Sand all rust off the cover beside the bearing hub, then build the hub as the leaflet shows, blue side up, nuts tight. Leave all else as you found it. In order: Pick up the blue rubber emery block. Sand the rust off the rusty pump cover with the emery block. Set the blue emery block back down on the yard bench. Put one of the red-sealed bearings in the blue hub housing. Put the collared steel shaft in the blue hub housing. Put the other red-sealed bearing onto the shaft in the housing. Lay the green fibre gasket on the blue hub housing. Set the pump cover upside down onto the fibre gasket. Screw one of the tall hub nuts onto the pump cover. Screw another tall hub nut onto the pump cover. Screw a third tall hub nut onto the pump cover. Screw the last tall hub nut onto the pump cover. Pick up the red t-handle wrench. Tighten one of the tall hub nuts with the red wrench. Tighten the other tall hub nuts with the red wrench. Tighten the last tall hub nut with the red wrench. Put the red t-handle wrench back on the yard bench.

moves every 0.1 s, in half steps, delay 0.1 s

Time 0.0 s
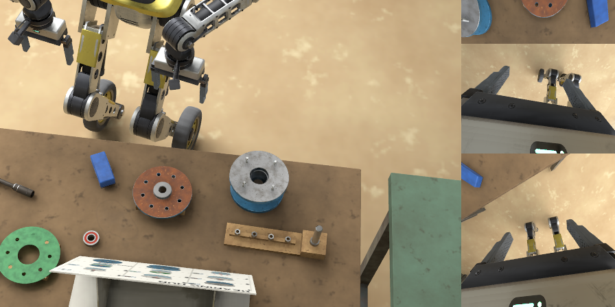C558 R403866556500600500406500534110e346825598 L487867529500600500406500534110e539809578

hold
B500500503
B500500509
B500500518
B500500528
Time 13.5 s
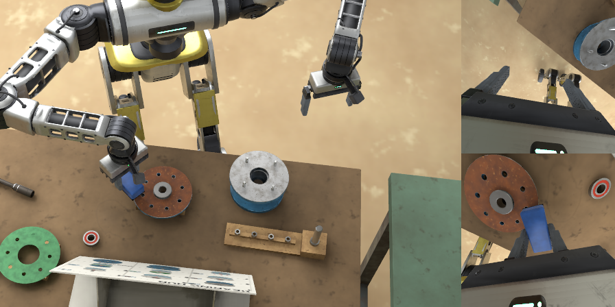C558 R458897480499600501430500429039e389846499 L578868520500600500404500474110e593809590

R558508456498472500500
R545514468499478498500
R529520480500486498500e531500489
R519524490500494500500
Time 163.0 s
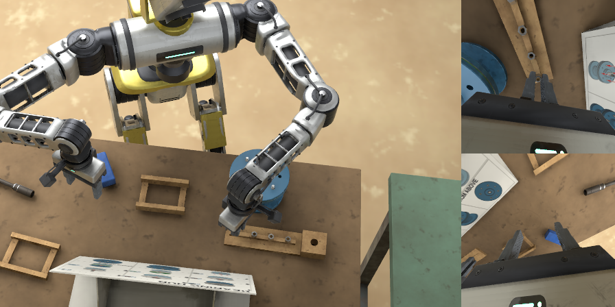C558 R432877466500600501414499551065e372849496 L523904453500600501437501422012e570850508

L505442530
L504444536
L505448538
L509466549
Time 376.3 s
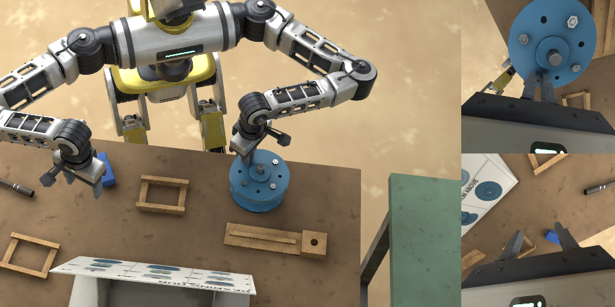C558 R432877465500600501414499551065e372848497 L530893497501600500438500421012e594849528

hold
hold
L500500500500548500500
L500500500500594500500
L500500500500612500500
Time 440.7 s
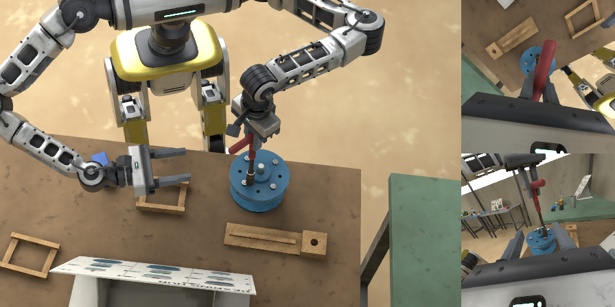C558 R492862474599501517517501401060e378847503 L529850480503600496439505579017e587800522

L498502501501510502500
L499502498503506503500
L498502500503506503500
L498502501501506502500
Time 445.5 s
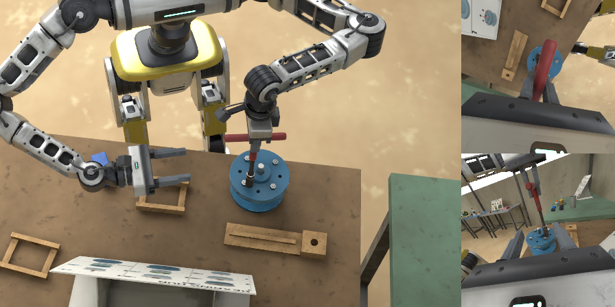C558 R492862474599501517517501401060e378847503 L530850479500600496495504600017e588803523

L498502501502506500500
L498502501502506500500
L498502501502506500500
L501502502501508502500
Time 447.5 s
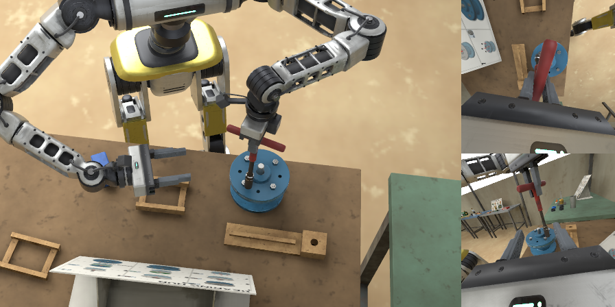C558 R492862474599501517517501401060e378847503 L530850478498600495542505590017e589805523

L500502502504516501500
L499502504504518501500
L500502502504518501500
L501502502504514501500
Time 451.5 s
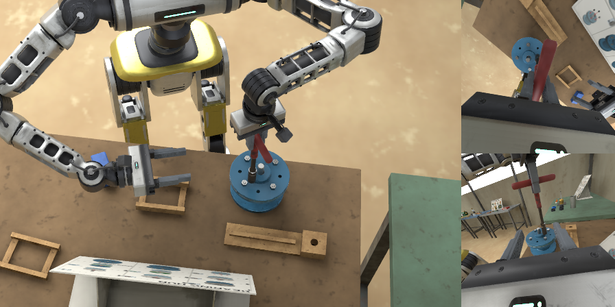C558 R492862474599501517517501401060e378848502 L530847478504600502409504459017e585797521

L494498509
L494498509
L494500507
hold
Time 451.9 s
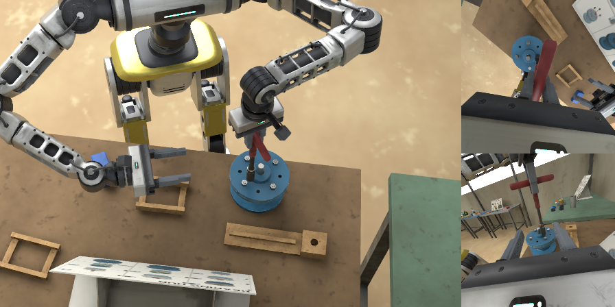C558 R492862474599501517517501401060e378848502 L529847480504600502409504459017e585797521

hold
L500498502500498500500
hold
hold
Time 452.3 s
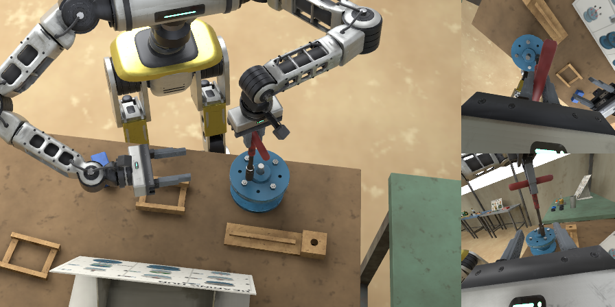C558 R492862474599501517517501401060e378848502 L529847480504600502409504459017e585797521

hold
hold
L498498500
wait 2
L498498501
hold
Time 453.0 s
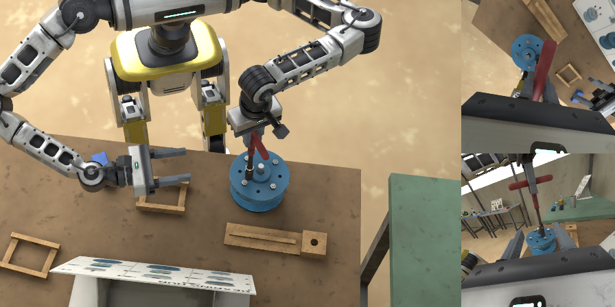C558 R492862474599501517517501401060e378848502 L529847480504600502409504459017e585797521

hold
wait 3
L500500500
L500504500
L500506500
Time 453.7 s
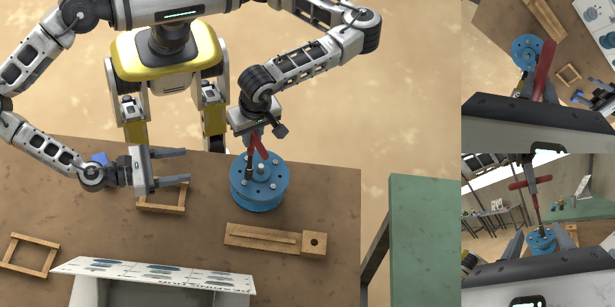C558 R492862474599501517517501401060e378848502 L528848480504600502409504459017e585797521

L500504500
L500504500
L500504500
L500504500
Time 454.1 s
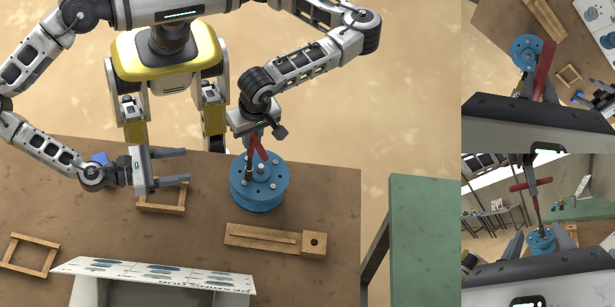C558 R492862474599501517517501401060e378848502 L528849480504600502409504459017e585798521

L500504500
L500504500
L500504500
L500506500
hold
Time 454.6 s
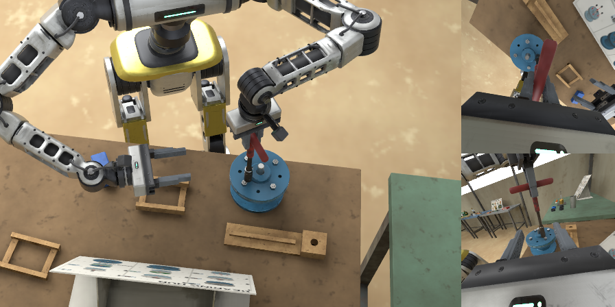C558 R492862474599501517517501401060e378848502 L528849480504600502409504459017e585798521

hold
L500504500
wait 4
L500496500
L500492500
L500488498
L498486500
L498488500
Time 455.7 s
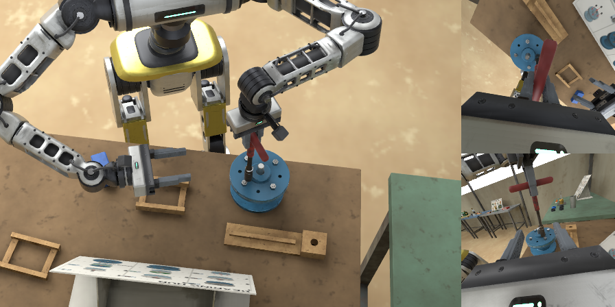C558 R492862474599501517517501401060e378848502 L528848480504600502409504459017e585798521

hold
hold
hold
L500498500500482500500
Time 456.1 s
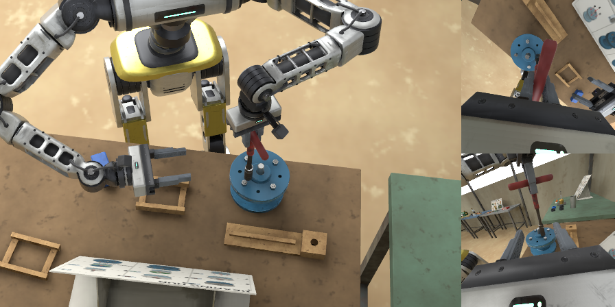C558 R492862474599501517517501401060e378848502 L528847480504600502409504459017e585797521

L500498500500450500500
L500498500500428500500
L500498500500422500500
L500500500500438500500
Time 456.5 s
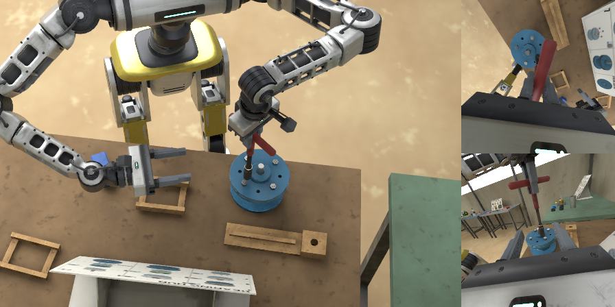C558 R492862474599501517517501401060e378848502 L528847480503600503431504428017e585797521

L500500500500468500500
hold
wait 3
L501498502
hold
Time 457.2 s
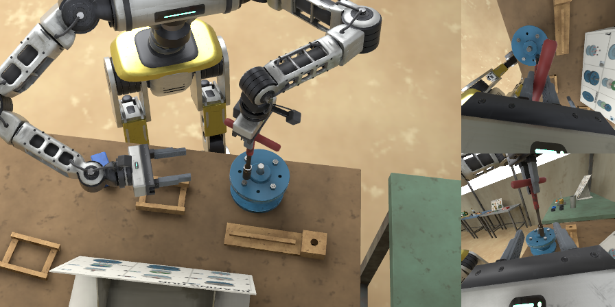C558 R492862474599501517517501401060e378848502 L528847480502600504448504415017e585797521

L501498502
L501498502e501492504
hold
L500498502
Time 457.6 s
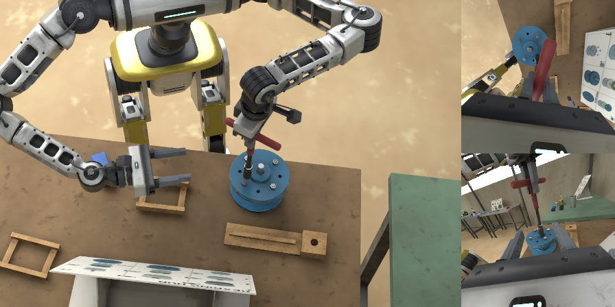C558 R492862474599501517517501401060e378848502 L528847481502600504448504415017e585796522

hold
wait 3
L500500500
L500504500
L500506500
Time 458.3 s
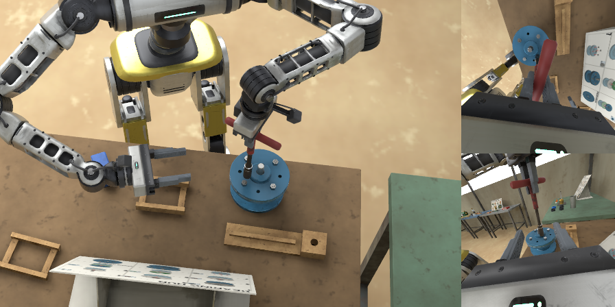C558 R492862474599501517517501401060e378848502 L528847481502600504448504415017e585796522

L500504500
L500504500
L500504500
L500504500
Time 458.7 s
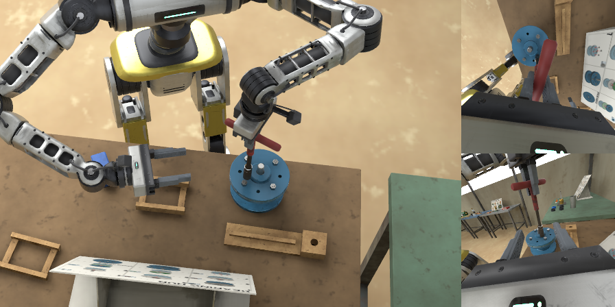C558 R492862474599501517517501401060e378848502 L528848481502600504448504415017e585796522

L500504502
L500504502
L500504500
L500506500
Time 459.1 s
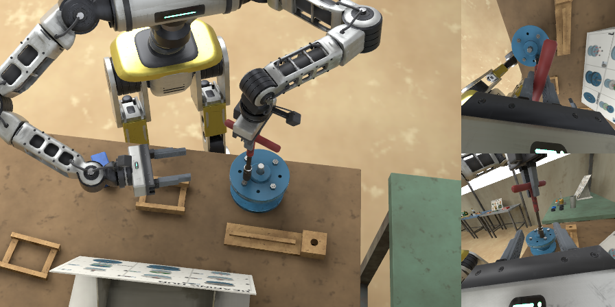C558 R492862474599501517517501401060e378848502 L528849481502600504448504415017e585797522

L500506500
hold
hold
hold
L500504500
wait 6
L500502500
L500500500
hold
hold
L500500500500502500500
L500498500500508500500
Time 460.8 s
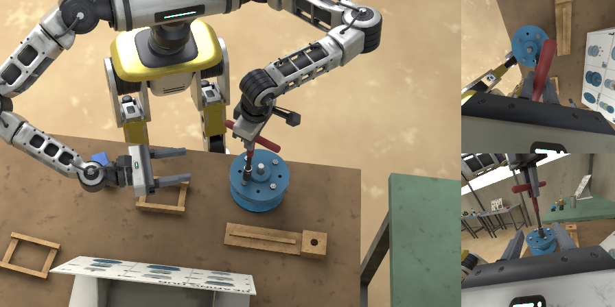C558 R492862474599501517517501401060e378848502 L528850481502600504448504415017e585797522

L500498500500512500500
L500500500500512500500
L500500500500512500500
L500500500500512500500
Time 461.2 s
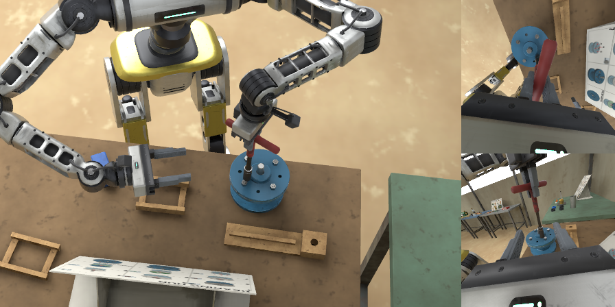C558 R492862474599501517517501401060e378848502 L528850481502600504442504419017e585797521

L500500500500512500500
L500500500500512500500
L500500500500510500500
L500500500500510500500
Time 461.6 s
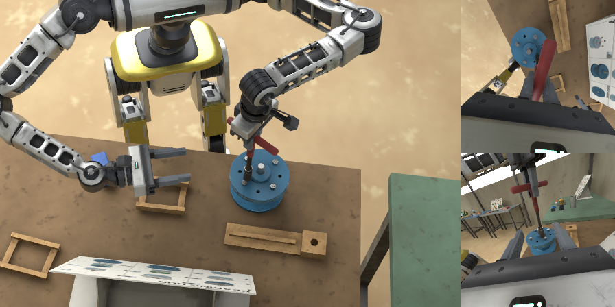C558 R492862474599501517517501401060e378848502 L528850481502600503434504425017e585798521

L500498500500512500500
L500498500500512500500
L500500500500512500500
L500500500500512500500
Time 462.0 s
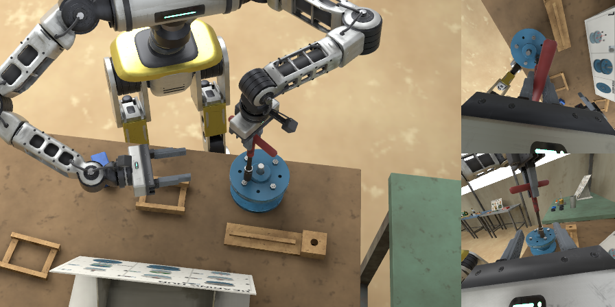C558 R492862474599501517517501401060e378848502 L528850481503600503429504430017e585798521

L500500500500512500500
L500500500500512500500
L500500500500512500500
L500500500500512500500
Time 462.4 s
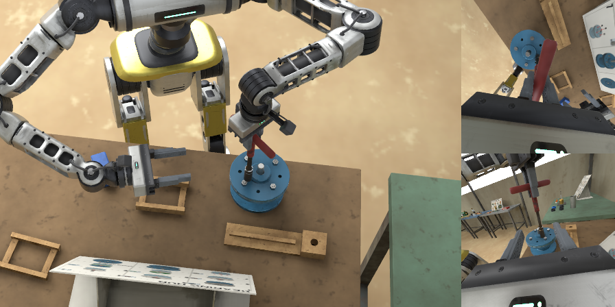C558 R492862474599501517517501401060e378848502 L528850481503600503423504436017e585798521

L500500502500510500500
L500500502500510500500
L500500502500512500500
L500500500500512500500
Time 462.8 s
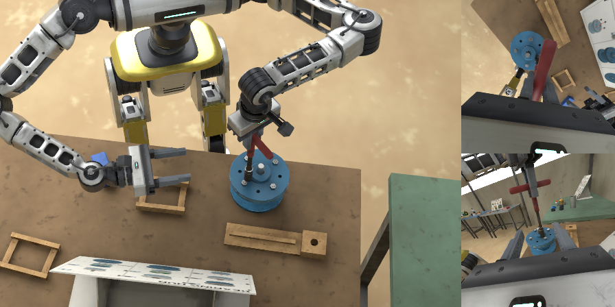C558 R492862474599501517517501401060e378848502 L528850481503600502417504444017e586799521

L500500500500512500500
L500500498502512500500
L500498500500512500500
L500500500500512500500
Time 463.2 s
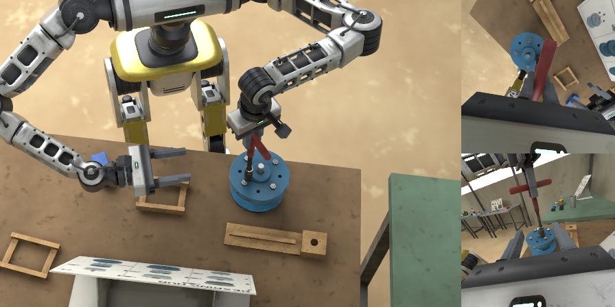C558 R492862474599501517517501401060e378848502 L528850481503600502413504451017e585799521

L500500500500512500500
L500498500500512500500
L500498500500512500500
L500500500500510500500
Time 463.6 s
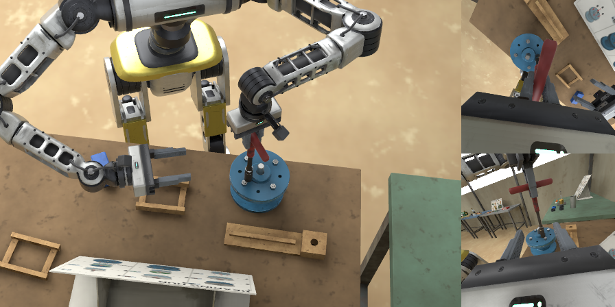C558 R492862474599501517517501401060e378848502 L528850481504600501409504460017e586800521

L500500500500510500500
L500500500500512500500
L500500500500512500500
L500500500500512500500
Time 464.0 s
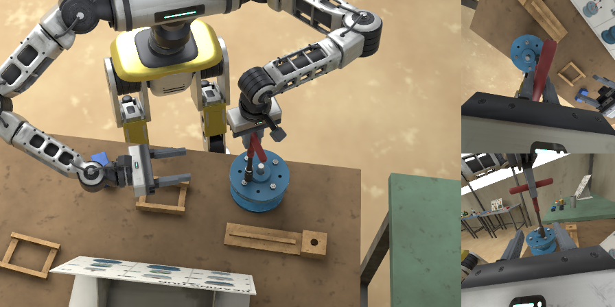C558 R492862474599501517517501401060e378848502 L528850481504600501406504466017e586800521

L500500500500512500500
L500500500500512500500
L500500500500512500500
L500498500500512500500
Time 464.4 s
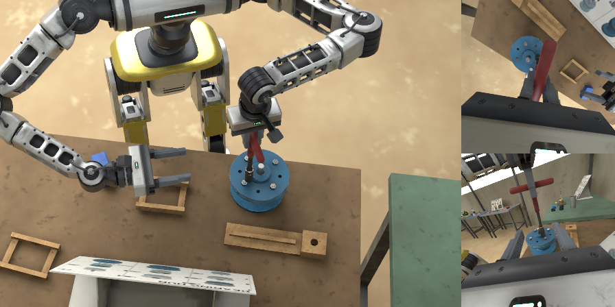C558 R492862474599501517517501401060e378848502 L529850481504600501403504475017e586800521

L500498500500512500500
L498500500500510500500
L498500500500510500500
L498500500500512500500
